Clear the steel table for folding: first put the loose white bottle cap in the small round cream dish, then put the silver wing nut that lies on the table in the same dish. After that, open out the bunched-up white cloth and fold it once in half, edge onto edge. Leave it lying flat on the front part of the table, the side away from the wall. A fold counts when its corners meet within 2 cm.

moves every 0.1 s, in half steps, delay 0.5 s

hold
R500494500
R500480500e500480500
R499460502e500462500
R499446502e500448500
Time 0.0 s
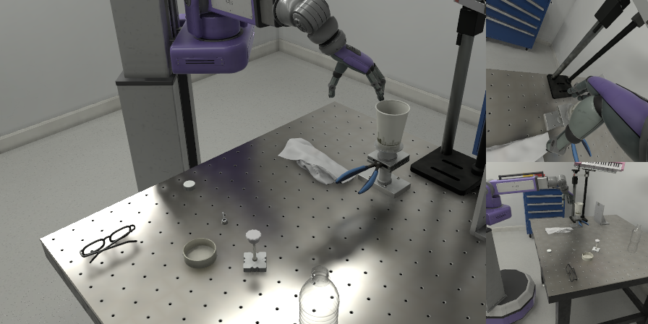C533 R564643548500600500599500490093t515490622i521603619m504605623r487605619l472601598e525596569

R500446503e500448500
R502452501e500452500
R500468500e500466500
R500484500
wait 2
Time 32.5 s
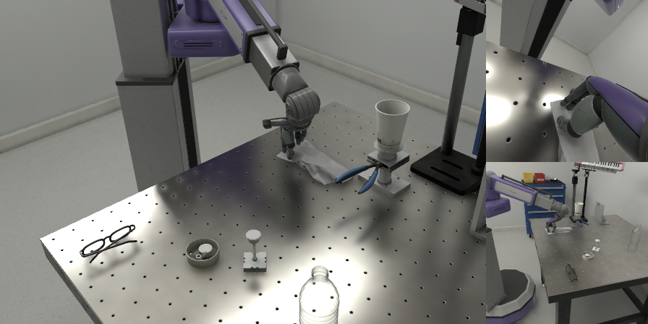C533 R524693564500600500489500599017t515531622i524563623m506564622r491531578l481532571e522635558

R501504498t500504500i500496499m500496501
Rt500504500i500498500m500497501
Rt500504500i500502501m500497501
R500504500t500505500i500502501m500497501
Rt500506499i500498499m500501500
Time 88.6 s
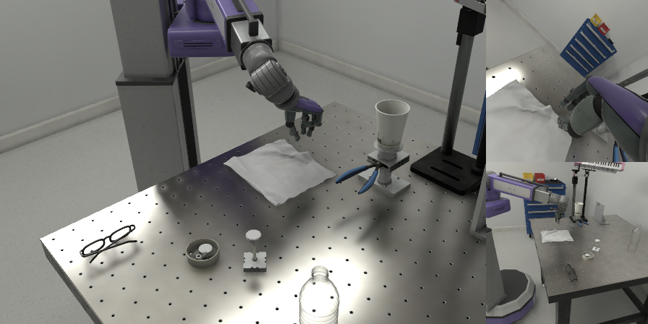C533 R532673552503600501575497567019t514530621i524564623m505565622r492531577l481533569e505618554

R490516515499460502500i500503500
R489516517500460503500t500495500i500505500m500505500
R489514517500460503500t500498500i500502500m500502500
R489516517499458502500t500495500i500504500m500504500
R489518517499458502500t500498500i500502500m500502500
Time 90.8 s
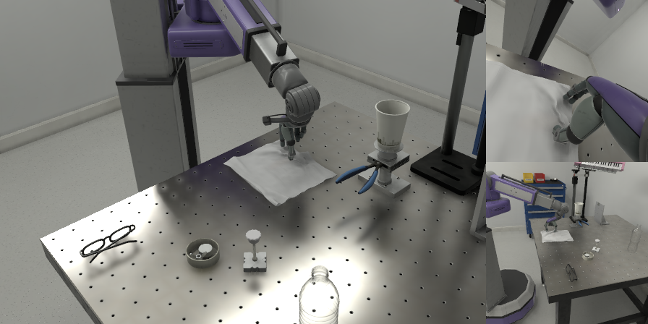C533 R524691563500600500487500599055t515512621i524582623m506583623r492531579l482533571e521633558

R500510500
R500510500
R500508500
R500508500
R500498500
R500498500t500500501
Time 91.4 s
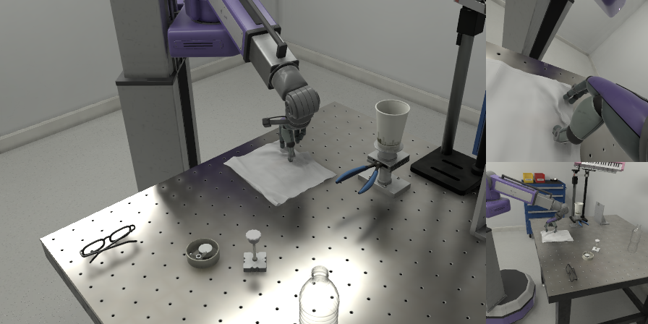C533 R524692563500600500487500599055t515512621i524582623m506583623r492531579l482533571e521634558

hold
hold
hold
hold
hold
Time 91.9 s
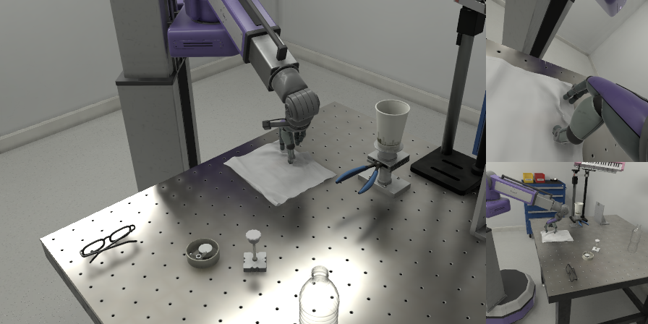C533 R524694563500600500487500599055t515512621i524582623m506583622r492531579l482533571e521635558

R500502500
Rt500498499i500503500m500503500
R500502503t500497499
R501502506
R499502507t500495500i500503500m500505501
Rt500495500i500503500m500506501
R501502506i500503500m500507501
R501502506i500503500m500507500
R499502507t500498501i500503500m500508500
R499504507t500497501i500503500m500508500
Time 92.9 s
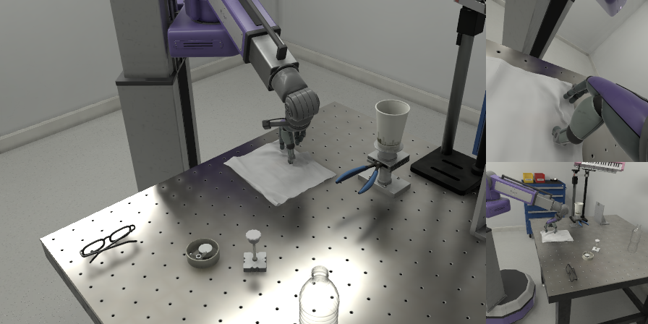C533 R524694564500600500487500599059t515510621i524585623m506585622r492531579l482533571e521635558

R499502507t500496501i499503500m500507500
Rt500496500
Ri500501500
hold
Rt501498500m500501500
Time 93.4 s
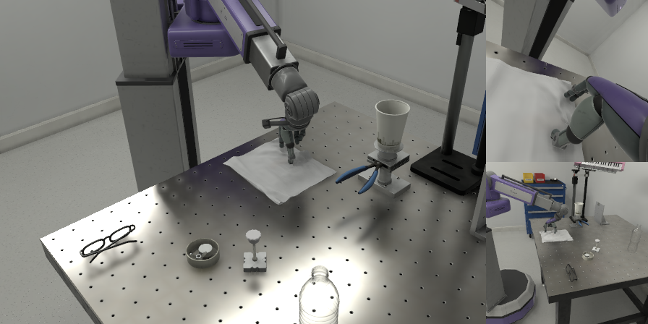C533 R523694565500600500487500599070t515505622i524590623m506591623r492531579l482533571e521635559

hold
Rm500500499
Rm500502500
R500498500t500505500i500497500m500498500r500500498l500500499
R500484500t500511500i499494501m500495501r500499496l501499496
R499466502502500501500t501516499i499492501m500491500
R503456500502506501500t501524497i499487501m500486499r500499496l502499496
R508456496499514502500t500494500i501500500m500500499r500501502l500501503
R515462489497526500500t499490501i501503500m500501500
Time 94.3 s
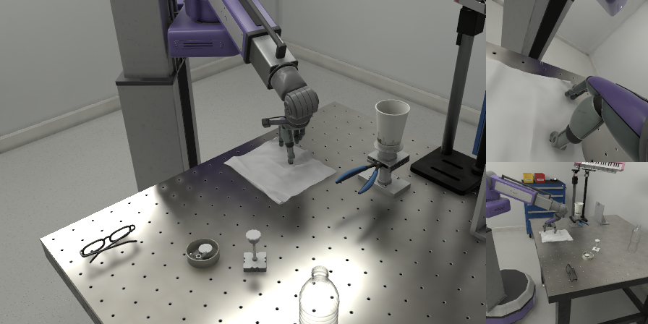C533 R523694566500600500487500599077t515502622i524592622m506596623r492531579l482532571e521635560

R518466484497536500500t499488501i500505500m500498501
R520470483497540500500t501512498i499494500m500488499r500499498l501500500
R520472483497540500500t500501500i500500499m500499500r500499500l500500501
R516476487497532500500t500502500i500499500m500499500
R512482492497524500500t499498501i501499500m500500501
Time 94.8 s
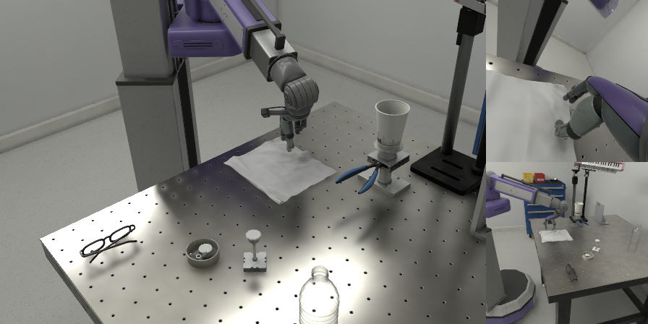C533 R524686565499600500493500600053t515517622i523583623m506587622r492531576l483532568e521629560

R507490495498514499500t500505499i500495500m500494499r500500499
Rt501520496i499488500m500488498r500499496l501500497
Rt500499500i500502500m500499500r499500500l500500501
Ri500502500m500503501
Rm500506501
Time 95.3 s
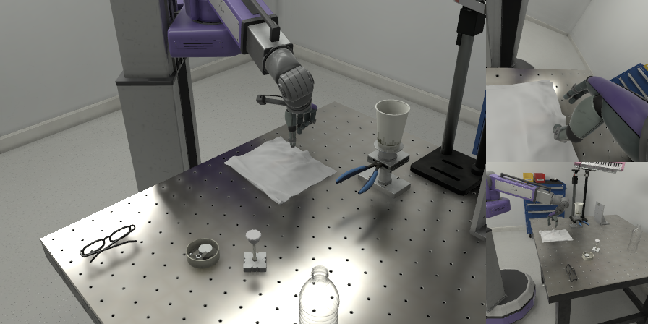C533 R528679561498600498522503597054t515514622i523584623m506583623r492531578l482532570e518623557

R503502503500502500500t500497500i500494499m500497500
R510510503501510498500t500504500m500495500
R517518504505518497500t500508500i500492500m500493500
R522524505508524496500t500510500i500492500m500492500
R520526507508524496500t500511500i500490500m500490500
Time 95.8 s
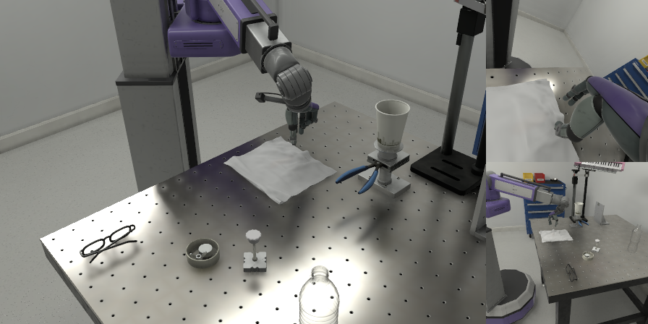C533 R529679561499600497527503596044t515520622i523580623m506577623r491531578l482532570e517622557

R516528506508520496500t500510500i500490500m500490500
R512528505505514497500t500510500i500495500m500495500
R509528502505510497500t500504500i500496500m500495500
R506524502503508497500t500504500i500496499m500495500
Rt500502499i500498500m500498500
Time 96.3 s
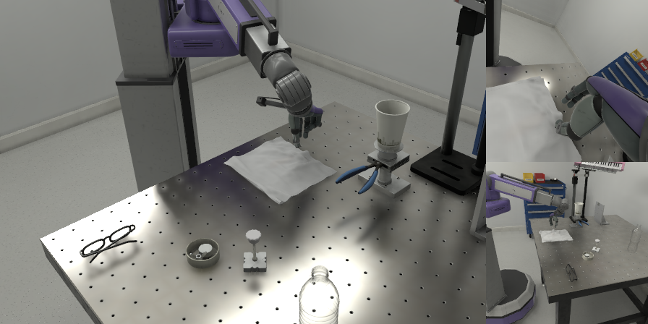C533 R532681561500600500536500593034t515522622i523571623m506572623r491531579l482532570e517625556

R500504500501502498500t502516493i499492498m499493496r501500497l501500498
Rt500501500i500501500m500499500r500500499l501501500
Rt500498501m500501501
Rt501507497i499497499m500495499r500500498l501500499
R500502503t499498502i500502501m500500501r500501500l500500501
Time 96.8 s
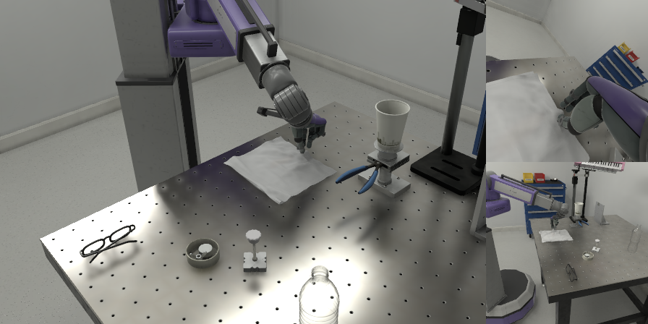C533 R535689562503600505547494588010t515534622i523560622m506560623r491531579l482532570e515632556

R500506503t499501501i501501500m500497500r501500500
R500510503t499498503i501502501m500498502r500500501
R500512500t500503501
R500512500t500504500m500496500
R500512500t500505500i500498500m500495500
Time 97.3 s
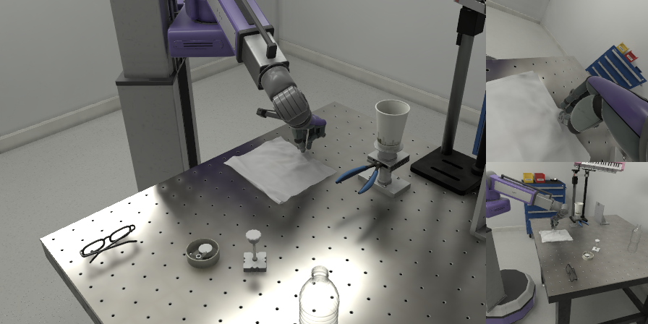C533 R535689562503600506548493588003t516540620i523559622m506557622r491531578l482532570e515633555

R500512500t500505500i500496499m500494500
R500512500i500496499m500495499
R500512500t500505499i500496499
R500512503i500497499
R500498500i500497499
